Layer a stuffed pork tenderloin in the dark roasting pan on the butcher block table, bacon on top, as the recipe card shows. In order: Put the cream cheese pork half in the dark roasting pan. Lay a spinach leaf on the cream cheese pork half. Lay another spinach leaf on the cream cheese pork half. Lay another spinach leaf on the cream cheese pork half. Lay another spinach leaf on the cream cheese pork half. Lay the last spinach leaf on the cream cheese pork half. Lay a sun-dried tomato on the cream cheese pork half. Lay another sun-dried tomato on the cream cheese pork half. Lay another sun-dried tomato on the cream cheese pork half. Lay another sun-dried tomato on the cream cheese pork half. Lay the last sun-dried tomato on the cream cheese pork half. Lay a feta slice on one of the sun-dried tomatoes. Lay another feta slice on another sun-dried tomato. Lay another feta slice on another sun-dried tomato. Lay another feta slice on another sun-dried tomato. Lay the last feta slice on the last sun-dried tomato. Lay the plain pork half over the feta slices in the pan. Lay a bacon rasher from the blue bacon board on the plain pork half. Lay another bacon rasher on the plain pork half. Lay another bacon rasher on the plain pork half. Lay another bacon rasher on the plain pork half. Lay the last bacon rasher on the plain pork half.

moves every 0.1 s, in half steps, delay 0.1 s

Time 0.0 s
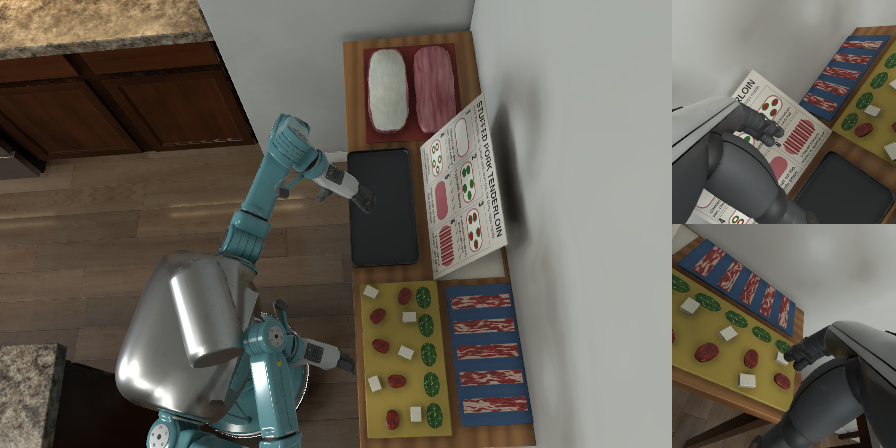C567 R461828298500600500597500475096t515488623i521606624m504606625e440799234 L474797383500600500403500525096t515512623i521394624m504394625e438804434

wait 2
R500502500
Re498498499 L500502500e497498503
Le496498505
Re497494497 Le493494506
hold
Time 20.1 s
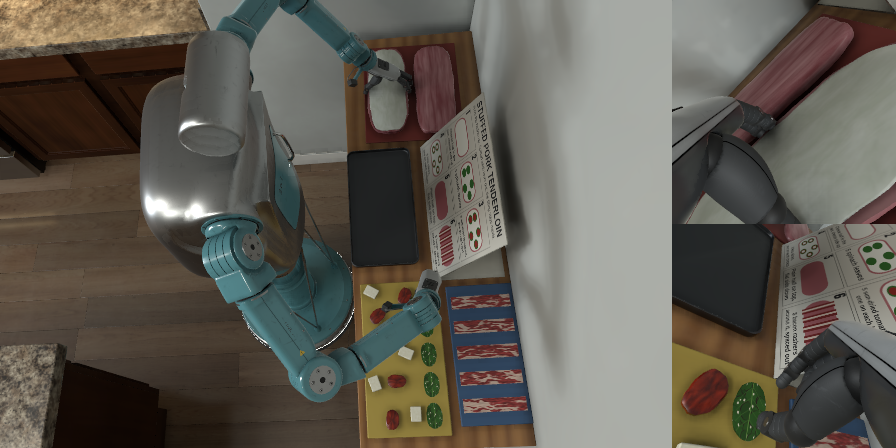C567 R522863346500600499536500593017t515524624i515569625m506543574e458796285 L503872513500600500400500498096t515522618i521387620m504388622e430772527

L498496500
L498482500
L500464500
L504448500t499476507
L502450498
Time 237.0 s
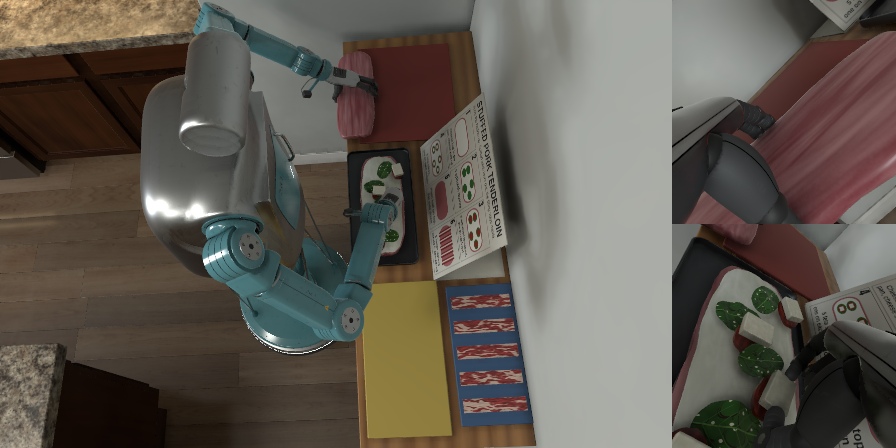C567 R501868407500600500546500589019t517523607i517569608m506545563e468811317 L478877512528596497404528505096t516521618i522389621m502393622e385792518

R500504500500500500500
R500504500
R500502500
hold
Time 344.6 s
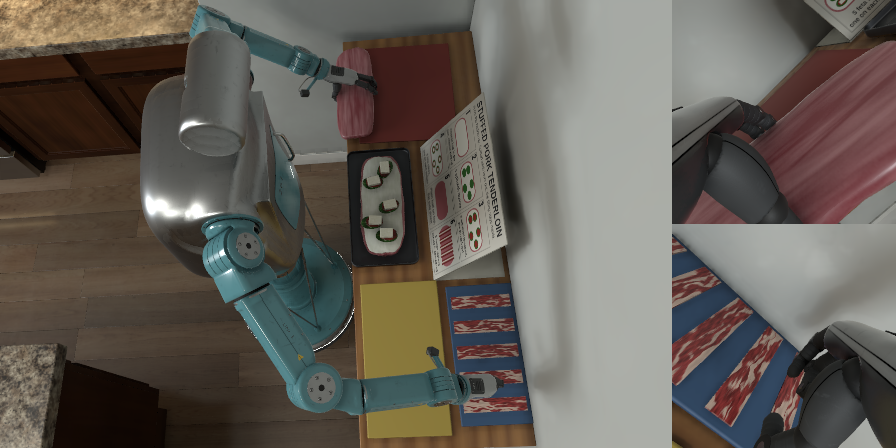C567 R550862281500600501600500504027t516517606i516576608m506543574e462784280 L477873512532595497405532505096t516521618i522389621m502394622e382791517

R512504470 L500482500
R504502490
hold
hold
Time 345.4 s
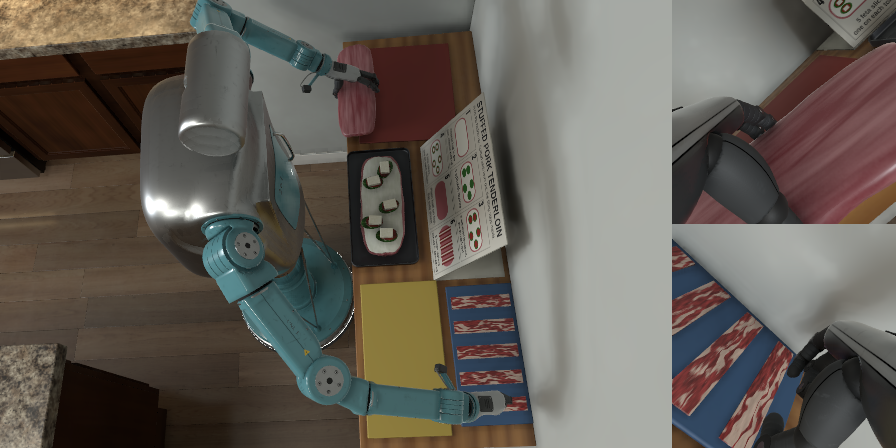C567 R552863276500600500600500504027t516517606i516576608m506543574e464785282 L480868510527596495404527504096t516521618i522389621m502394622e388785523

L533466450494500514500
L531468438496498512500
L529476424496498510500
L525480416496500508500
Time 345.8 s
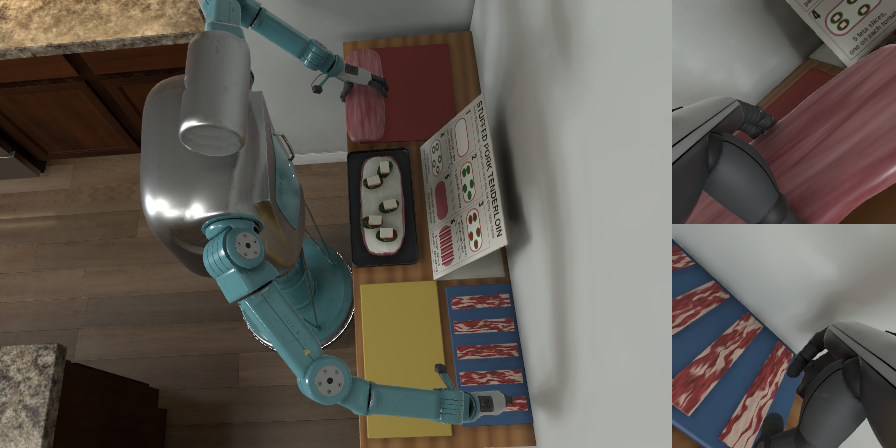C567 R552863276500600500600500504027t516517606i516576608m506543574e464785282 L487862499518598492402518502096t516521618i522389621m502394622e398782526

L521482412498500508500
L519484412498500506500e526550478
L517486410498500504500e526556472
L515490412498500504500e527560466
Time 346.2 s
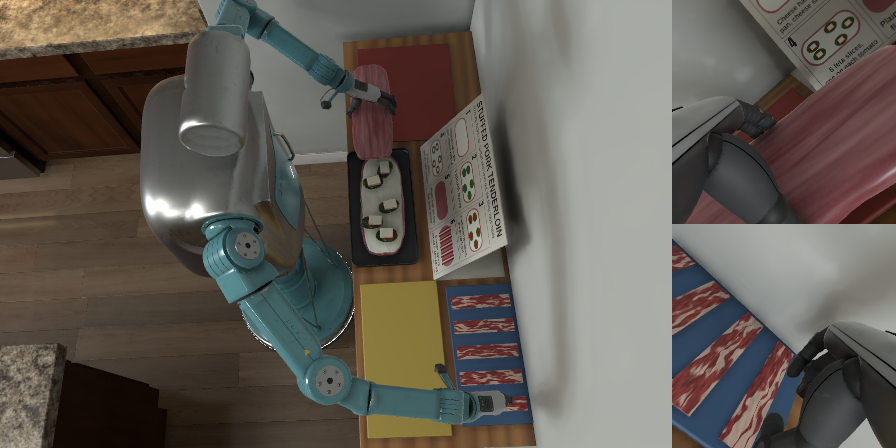C567 R552863276500600500600500504027t516517606i516576608m506543574e464785282 L491860480512599491401513502096t516521618i522389621m502394622e403793522

L511492410e523564458
L507496410e519564450
L503496408e519562444
L503496408e521560440
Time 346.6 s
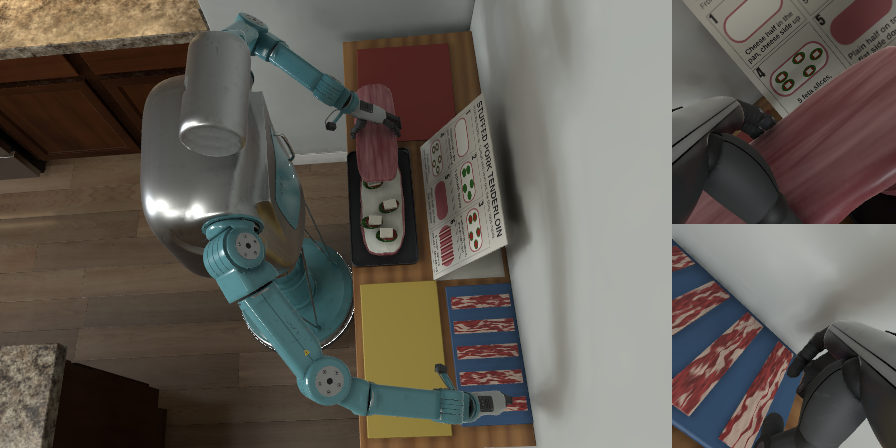C567 R552863276500600500600500504027t516517606i516576608m506543574e464785282 L493859463511599490401511502096t516521618i522389621m502394622e407804514

R500500500 L503496408e523558436
L505496408e525552434
L505496410e525546432
L503496412e523540430
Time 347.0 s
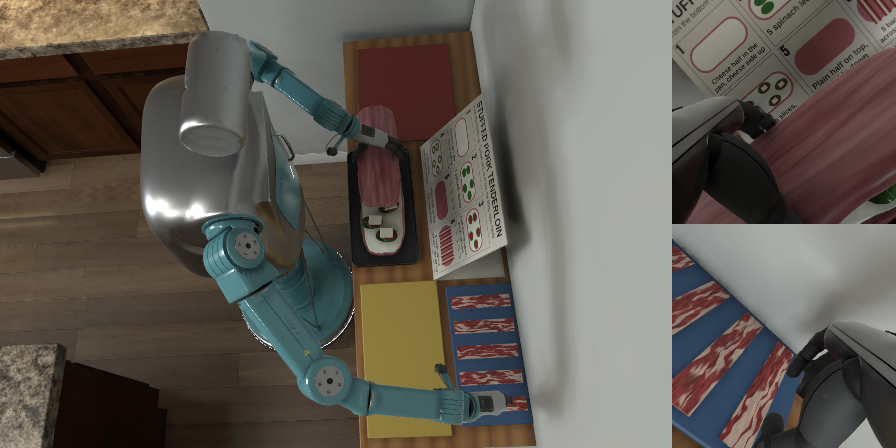C567 R552863276500600500600500504027t516517606i516576608m506543574e464785282 L494859441511599490401511502096t516521618i522389621m502394622e413818497

L503496414e523536430
L503498416e523530430
L503500424e519524438
L501502436
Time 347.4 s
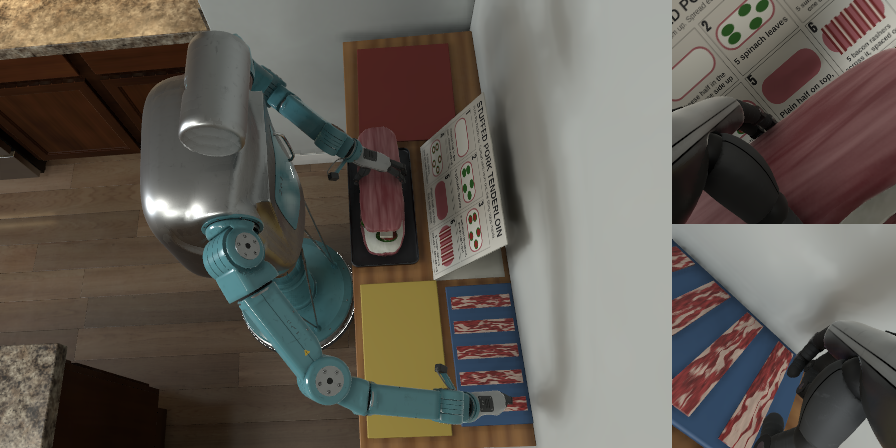C567 R552863276500600500600500504027t516517606i516576608m506543574e464785282 L495860423511599490401511502096t516521618i522389621m502394622e418825482

L501512456
L500520474
L500520488
L498514496
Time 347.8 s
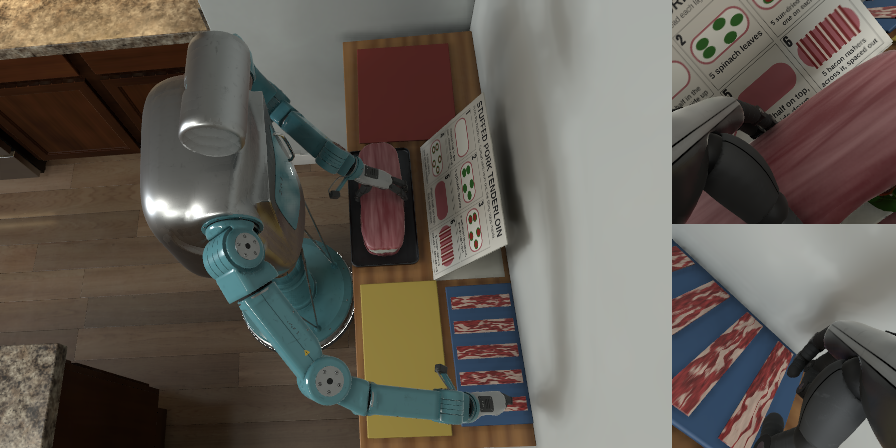C567 R552863276500600500600500504027t516517606i516576608m506543574e464785282 L495863415511599490401511502096t516521618i522389621m502394622e418827476

L498506498
hold
L500496500
hold
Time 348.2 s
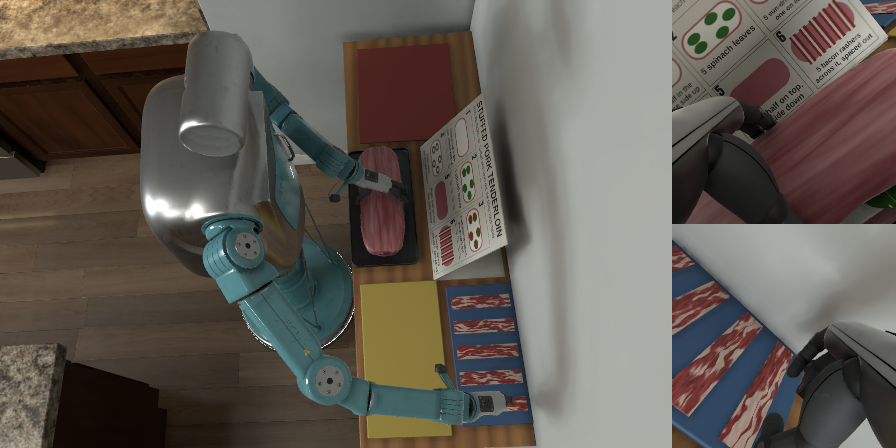C567 R552863276500600500600500504027t516517606i516576608m506543574e464785282 L495865415511599490401511502096t516521618i522389621m502394622e418827476

hold
hold
L500498500498500502500
hold
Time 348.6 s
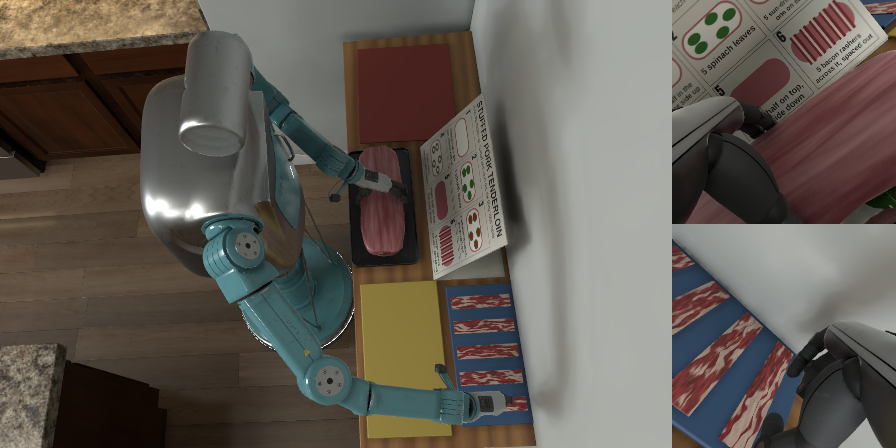C567 R552863276500600500600500504027t516517606i516576608m506543574e464785282 L495865415511599490401511502096t516521618i522389621m502394622e418827476

L500498502496500502500
L500498500
L500498500498500502500
L500498500498500502500
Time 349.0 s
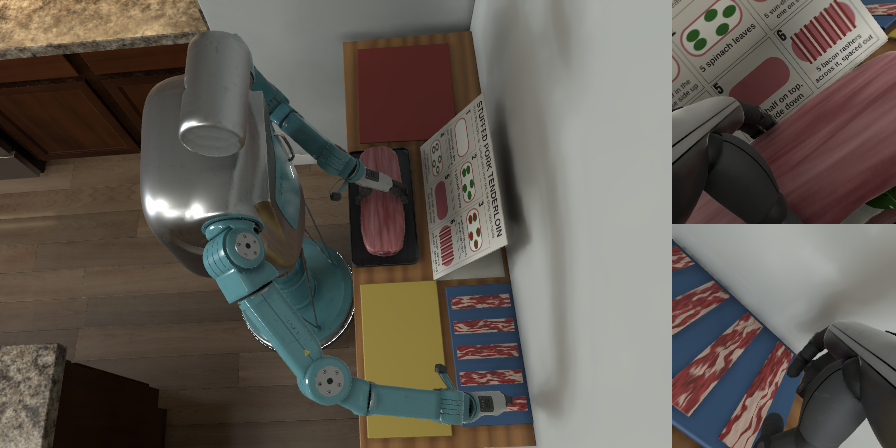C567 R552863276500600500600500504027t516517606i516576608m506543574e464785282 L495865415510599487401510502096t516521618i522389621m502394622e418827476

L502498500498500502500
hold
hold
hold
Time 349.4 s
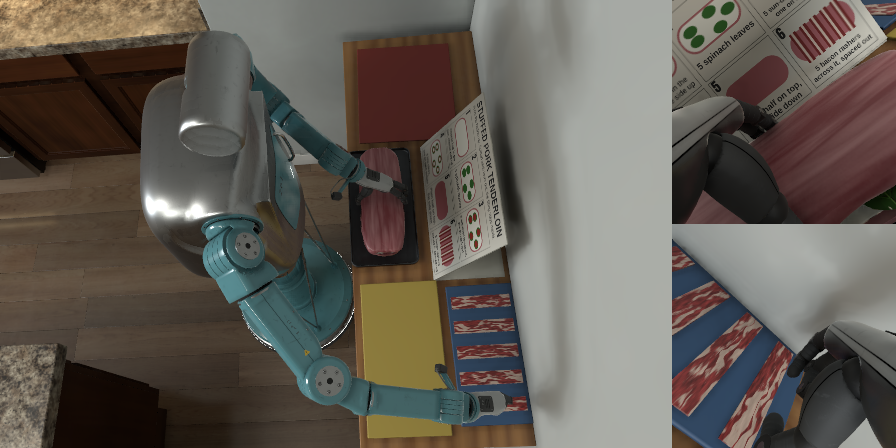C567 R552863276500600500600500504027t516517606i516576608m506543574e464785282 L496866415508599486400509501096t516521618i522389621m502394622e418827477

L498498500
hold
hold
L500498502
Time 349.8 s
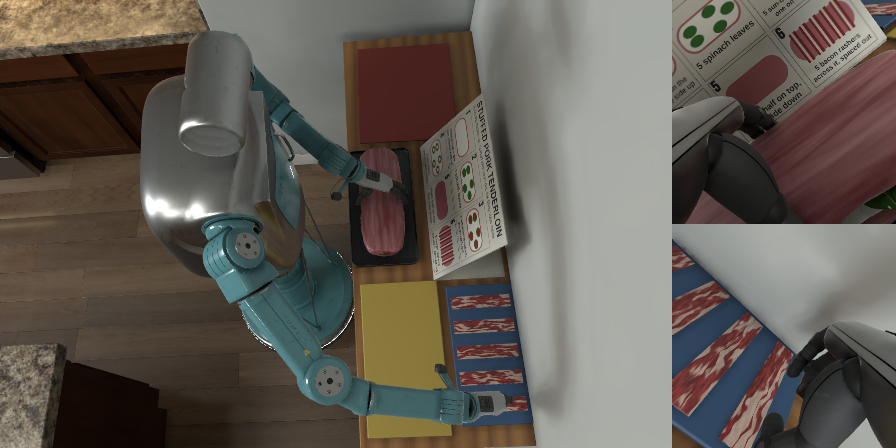C567 R552863276500600500600500504027t516517606i516576608m506543574e464785282 L495866415508599486400509501096t516521618i522389621m502394622e418827477

hold
L500498500
hold
hold
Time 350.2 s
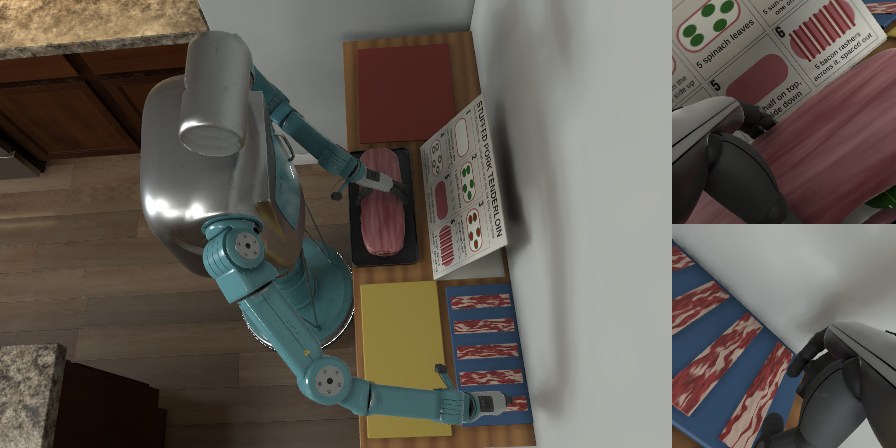C567 R552863276500600500600500504027t516517606i516576608m506543574e464785282 L495866415508599486400509501096t516521618i522389621m502394622e418827477

hold
hold
hold
hold
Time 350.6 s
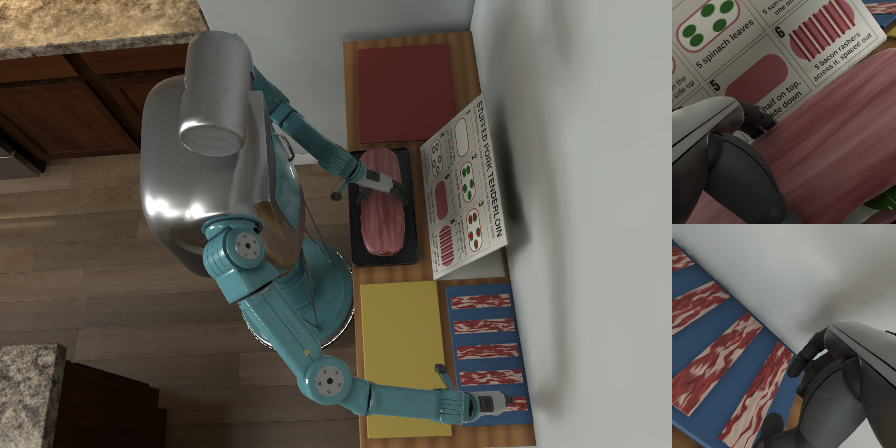C567 R552863276500600500600500504027t516517606i516576608m506543574e464785282 L495866415508599486400509501096t516521618i522389621m502394622e418827477

hold
hold
hold
hold
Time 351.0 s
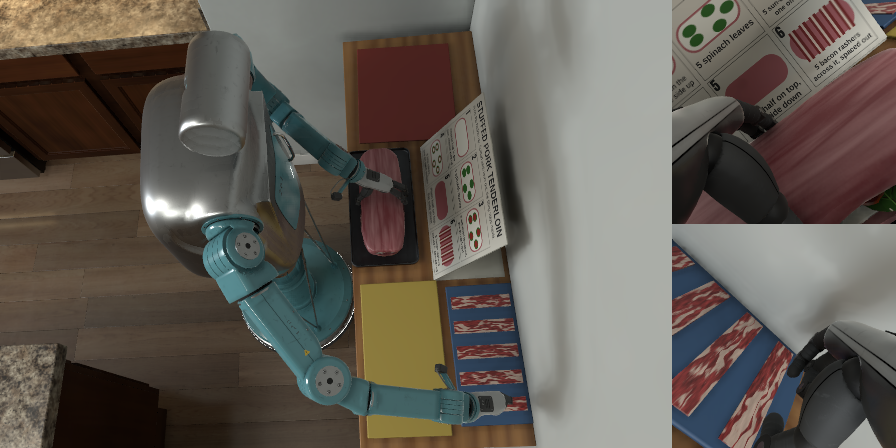C567 R552863276500600500600500504027t516517606i516576608m506543574e464785282 L495866415508599486400509501096t516521618i522389621m502394622e418827477

hold
hold
hold
hold
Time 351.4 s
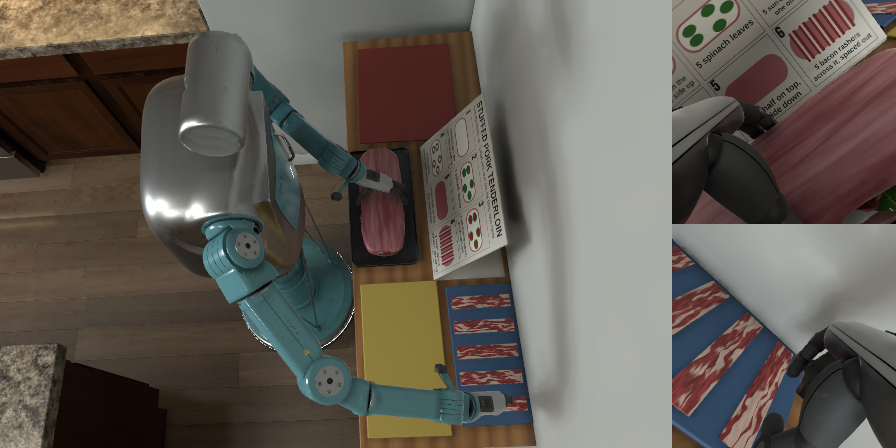C567 R552863276500600500600500504027t516517606i516576608m506543574e464785282 L495866415508599486400509501096t516521618i522389621m502394622e418827477

hold
hold
hold
hold
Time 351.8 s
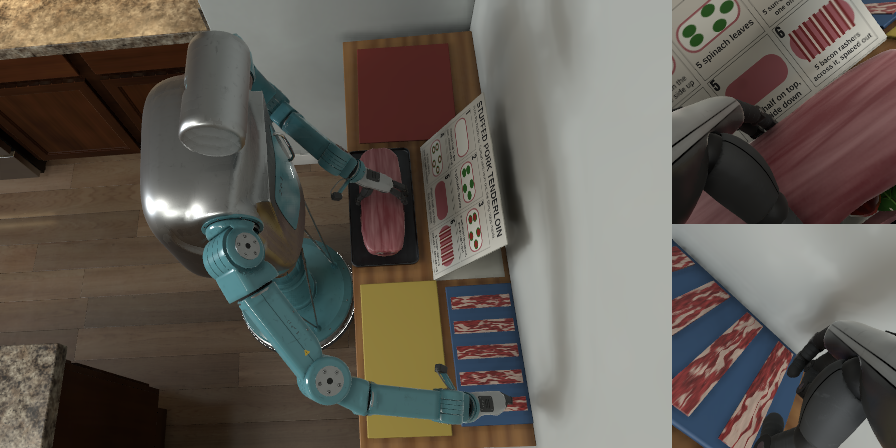C567 R552863276500600500600500504027t516517606i516576608m506543574e464785282 L495866415508599486400509501096t516521618i522389621m502394622e418827477

hold
hold
hold
hold
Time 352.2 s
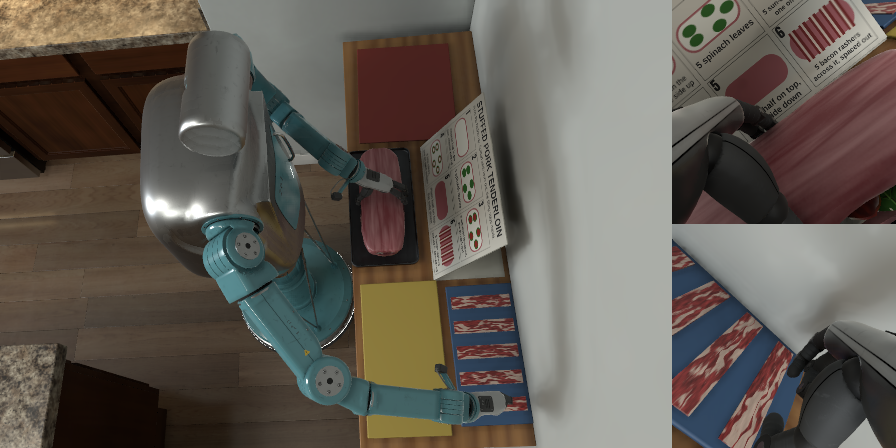C567 R552863276500600500600500504027t516517606i516576608m506543574e464785282 L495866415508599486400509501096t516521618i522389621m502394622e418827477

hold
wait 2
L500494500
L500492500
L500488500
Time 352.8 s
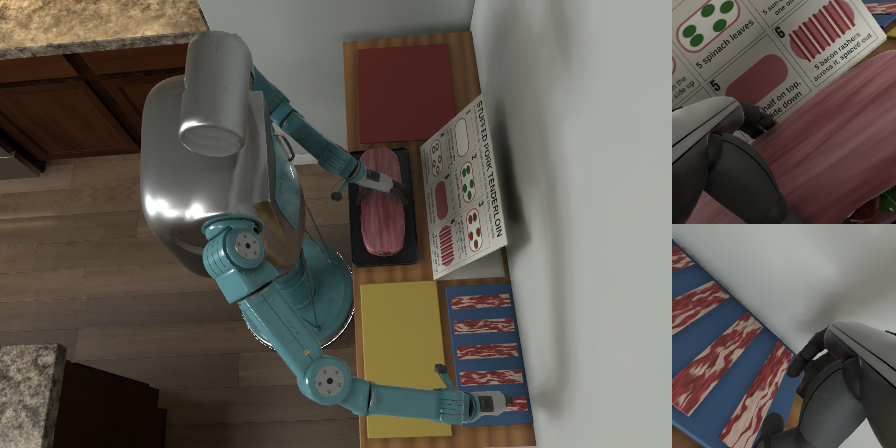C567 R552863276500600500600500504027t516517606i516576608m506543574e464785282 L495866415508599486400509501096t516521618i522389621m502394622e418827477

L500486500
L500478500
L498470502
L498464514
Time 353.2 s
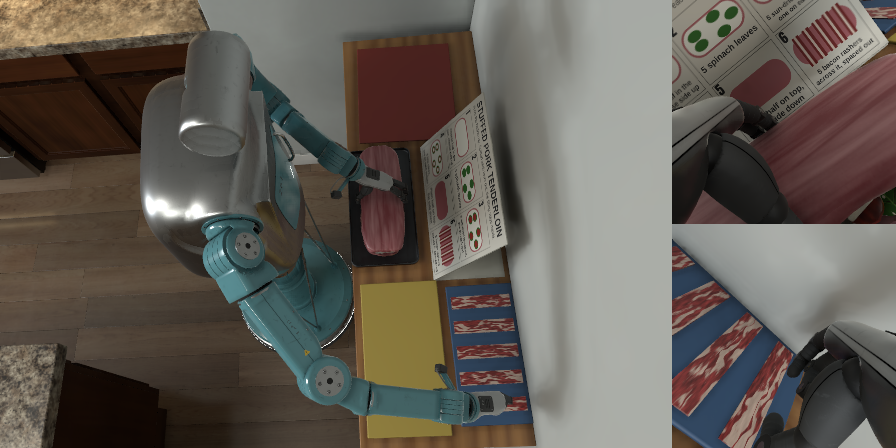C567 R552863276500600500600500504027t516517606i516576608m506543574e464785282 L495862415509599486400509501096t516521618i522389621m502394622e419827477

L498464532
L499474552498500500500e497484550
L497488568e489478564
L497494582e481472572
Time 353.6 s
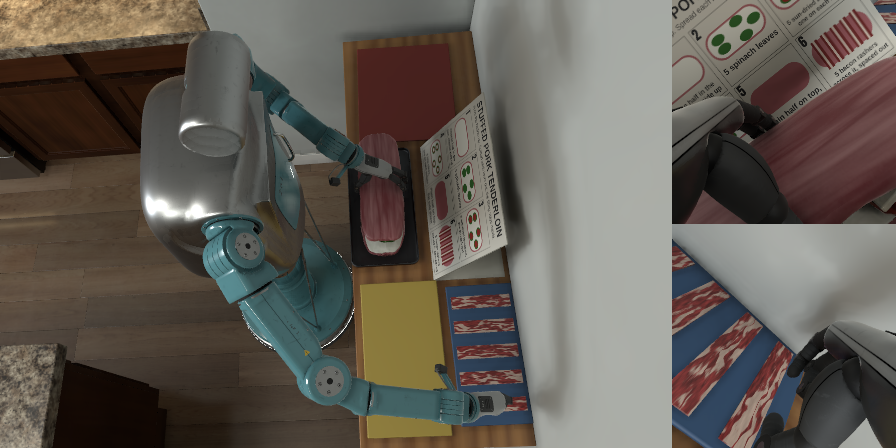C567 R552863276500600500600500504027t516517606i516576608m506543574e464785282 L495858425509599485400509501096t516521618i522389621m502394622e417824486

L495494586e477466574
L495494588498500500500e475460574
L497496588e475454572
L497496590e475448570
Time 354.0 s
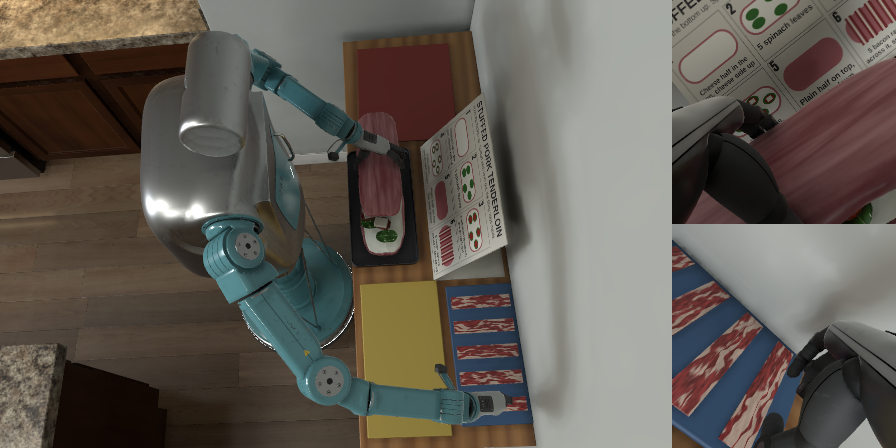C567 R552863276500600500600500504027t516517606i516576608m506543574e464785282 L494857443509598484400509502096t516521618i522389621m502394622e412815502

L497494590e477442568
L495496590e477440564
L495494590498498500500e479436560
L495496590e479432556
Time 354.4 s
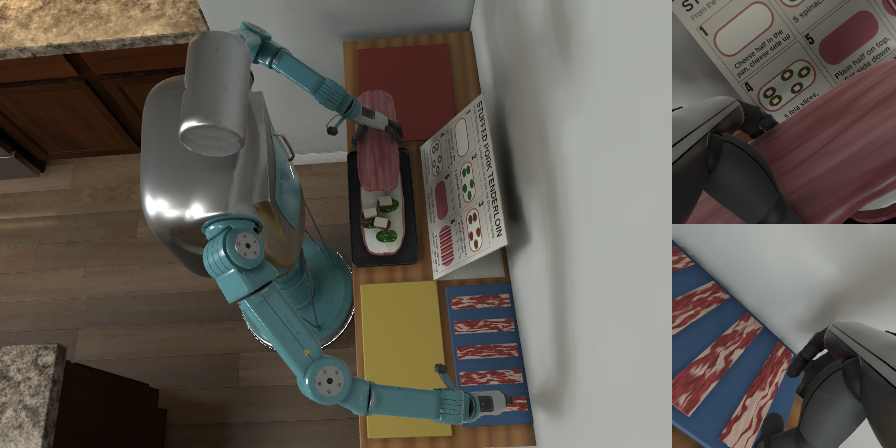C567 R552863276500600500600500504027t516517606i516576608m506543574e464785282 L493857462509598483400509501096t516521618i522389621m502394622e407803515

L493496590e483428550
L489500590500500498500
L485502588498500496500
L481504586498502496500
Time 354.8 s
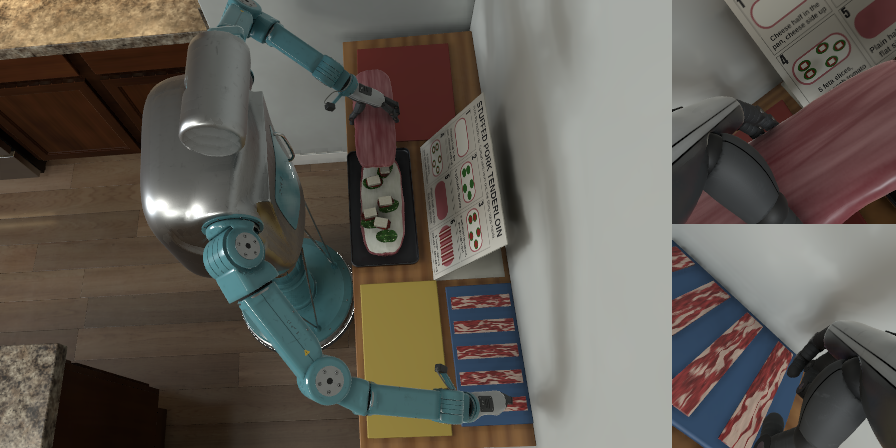C567 R552863276500600500600500504027t516517606i516576608m506543574e464785282 L491857481510598482401511501096t516521618i522389621m502394622e403788524

L477506586500502496500
L475508586500500494500
L473510582500500492500
L469518572500502492500
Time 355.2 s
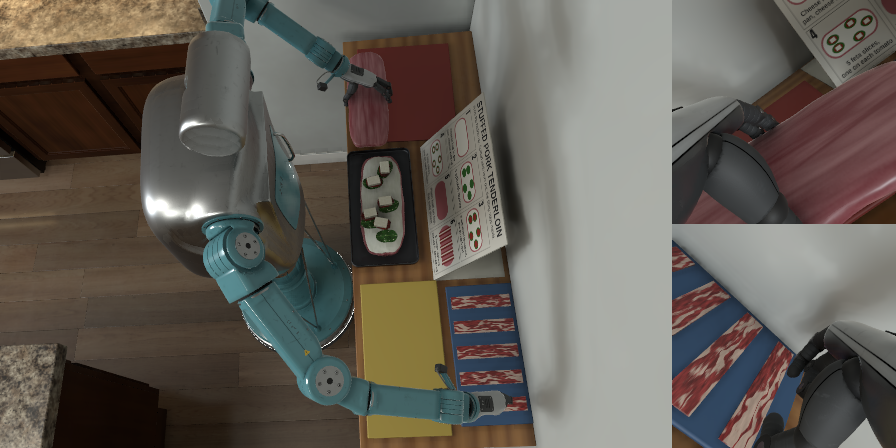C567 R552863276500600500600500504027t516517606i516576608m506543574e464785282 L486860499515597482401515502096t516521618i522389621m502394622e399776529

L465524559498502492500
L465526545500500490500
L467526536500500488500
L472524526500500490500
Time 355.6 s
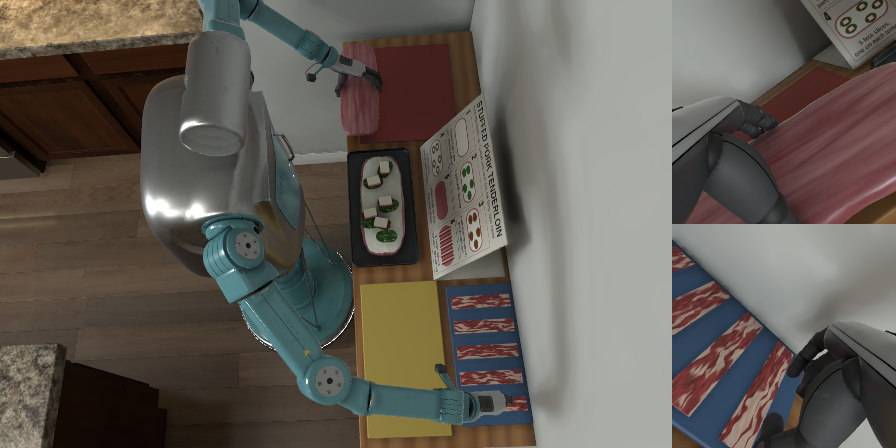C567 R552863276500600500600500504027t516517606i516576608m506543574e464785282 L479866510522596481403523503096t516521618i522389621m502394622e392778527

L480518516500500494500
L490508508
L496500502
hold
